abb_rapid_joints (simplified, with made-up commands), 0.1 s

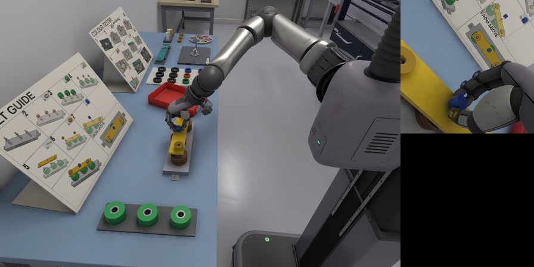R joints 115 60 52 123 53 56 -103, 486 -158 892, -1 0 -100, 100 0 -1, 11, tips 13 27 104, 20 51 105, 5 50 104, -8 34 53. Torso joints 744. Base. Camera 374 466 1396, 5 -77 -64, -100 -9 3
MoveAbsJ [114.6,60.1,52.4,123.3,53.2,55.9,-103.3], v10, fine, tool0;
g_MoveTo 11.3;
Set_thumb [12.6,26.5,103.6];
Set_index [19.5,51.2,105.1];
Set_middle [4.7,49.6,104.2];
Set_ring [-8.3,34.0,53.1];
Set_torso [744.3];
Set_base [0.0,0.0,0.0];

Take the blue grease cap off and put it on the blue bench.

MoveAbsJ [116.0,58.8,53.3,122.8,56.0,56.7,-104.2], v80, fine, tool0;
g_MoveTo 0.2;
Set_thumb [14.6,46.1,95.8];
Set_index [17.6,38.3,101.3];
Set_middle [4.7,40.4,100.9];
Set_ring [-8.3,34.0,51.2];
Set_base [-0.1,-0.1,0.0];
